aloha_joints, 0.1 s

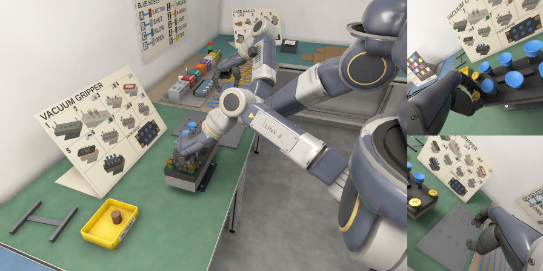R joints 14 51 47 91 -2 -112 -65, 467 -454 1003, 0 0 -100, 98 18 0, 37, tips 15 21 124, 24 73 125, 6 73 126, -10 41 66, -22 39 60. L joints -93 53 68 86 -75 -77 42, 438 -79 931, 0 0 -100, -93 -38 0, 15, tips 21 -31 124, 23 -62 126, 5 -61 124, -10 -40 62, -21 -40 56. Torso joints 616. Base. Camera 194 401 1411, 32 -75 -57, -92 -40 0
[-1.620, 0.932, 1.191, 1.496, -1.306, -1.336, 0.725, 0.16, 0.021, -0.031, 0.124, 0.023, -0.062, 0.126, 0.005, -0.061, 0.124, -0.010, -0.040, 0.062, -0.021, -0.040, 0.056, 0.237, 0.891, 0.821, 1.590, -0.036, -1.961, -1.130, 0.38, 0.015, 0.021, 0.124, 0.024, 0.073, 0.125, 0.006, 0.073, 0.126, -0.010, 0.041, 0.066, -0.022, 0.039, 0.060, 0.616, 0.000, 0.000, 0.000]

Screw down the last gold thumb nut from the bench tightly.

[-1.651, 0.888, 1.236, 1.616, -1.092, -1.250, 0.354, 0.00, 0.016, -0.061, 0.111, 0.021, -0.042, 0.119, 0.005, -0.049, 0.118, -0.010, -0.040, 0.060, -0.021, -0.039, 0.055, 0.238, 0.890, 0.822, 1.588, -0.035, -1.958, -1.132, 0.38, 0.015, 0.020, 0.124, 0.024, 0.072, 0.125, 0.006, 0.073, 0.126, -0.010, 0.041, 0.065, -0.021, 0.039, 0.060, 0.616, 0.000, 0.000, 0.000]
